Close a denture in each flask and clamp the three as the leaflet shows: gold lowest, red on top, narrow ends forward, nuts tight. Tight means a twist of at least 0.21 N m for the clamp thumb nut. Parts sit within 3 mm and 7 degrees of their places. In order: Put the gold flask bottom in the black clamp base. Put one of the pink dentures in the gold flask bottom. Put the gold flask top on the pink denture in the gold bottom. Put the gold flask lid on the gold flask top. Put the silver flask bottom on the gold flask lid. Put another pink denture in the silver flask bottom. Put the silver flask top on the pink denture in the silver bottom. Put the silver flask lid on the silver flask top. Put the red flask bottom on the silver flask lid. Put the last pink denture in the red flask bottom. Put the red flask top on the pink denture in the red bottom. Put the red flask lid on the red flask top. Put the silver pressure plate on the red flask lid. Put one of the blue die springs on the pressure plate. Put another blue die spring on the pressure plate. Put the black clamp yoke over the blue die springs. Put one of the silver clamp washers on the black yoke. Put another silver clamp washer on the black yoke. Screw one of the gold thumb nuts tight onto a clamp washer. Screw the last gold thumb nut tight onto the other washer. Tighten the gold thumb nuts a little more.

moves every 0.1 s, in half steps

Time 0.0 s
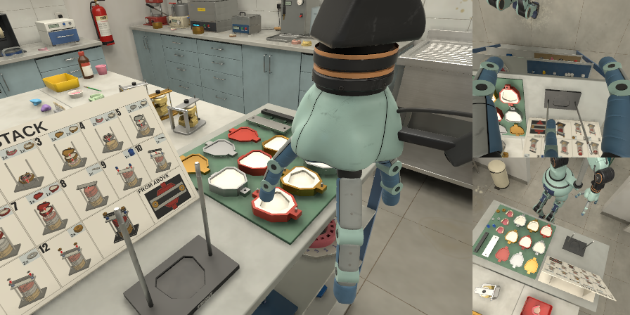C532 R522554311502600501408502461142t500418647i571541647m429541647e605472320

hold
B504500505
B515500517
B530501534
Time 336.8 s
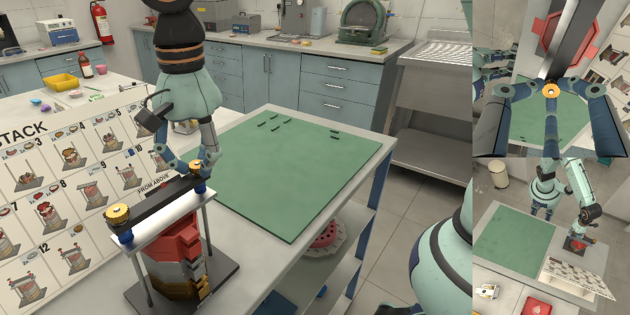C532 R481560348500600500434500575023t500480646i517509646m484510646e565478355

R498498500500512500500
R498498500500510500500
R500498500500512500500
R500500500500512500500
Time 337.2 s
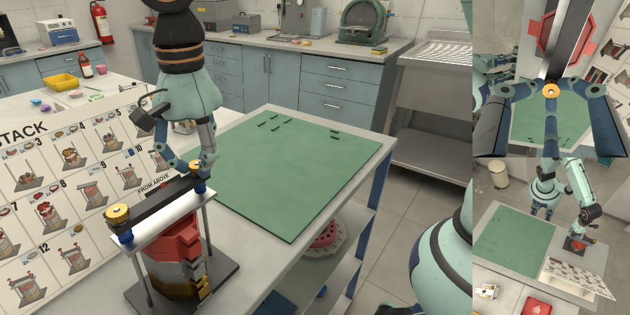C532 R481560348500600500441500581023t500480646i517509646m484509646e565478355

R498500500500510500500
R498498498500510500500
R500498498500512500500
R500498500500512500500
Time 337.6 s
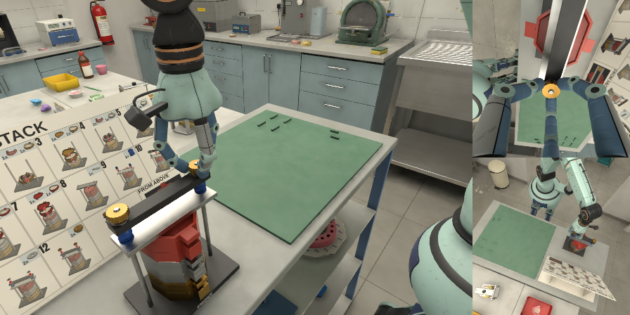C532 R481560348500600500448500585023t500480646i517509646m483509646e565478355

R498498500500512500500
R498498498500514500500
R500498500500520502500i478490488m519482486
R500500500500528502500
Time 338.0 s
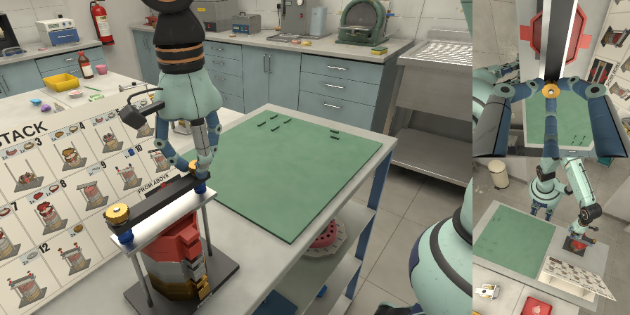C532 R481560348500600500460500592023t500480646i517509646m483509646e565478355

R498498500500534500500
R498498500500534500500
R498500500500534500500
R498498500500534500500
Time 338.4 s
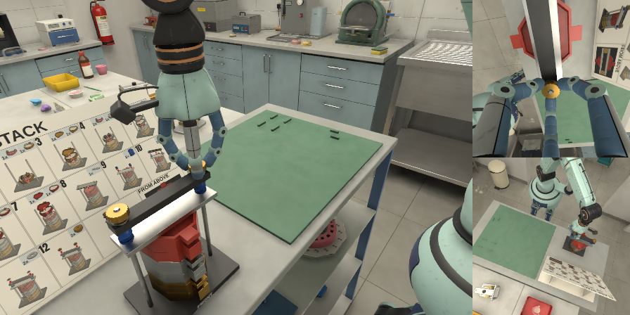C532 R480560348500600500484500599023t500480646i517509646m483509646e565478355

R500498500500534500500
R500500500502532500500
R500500500502524500500
R498500500500516500500
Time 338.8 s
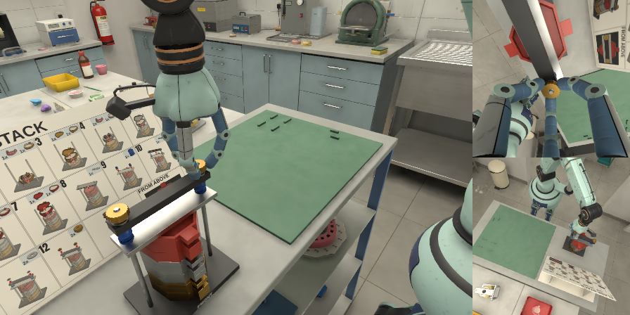C532 R480560348500600501503499600023t500480646i517509646m483509646e565478355

R498500500500512500500
R500500500500512500500
R498500500500512500500
R498500500500512500500
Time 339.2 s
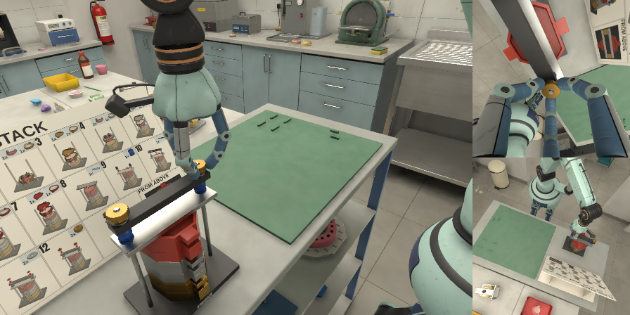C532 R480560348500600500513500599023t500480646i517509646m483509646e565478355

R498500500500512500500
R498500500500512500500
R498500500500510500500
R498500500500512500500
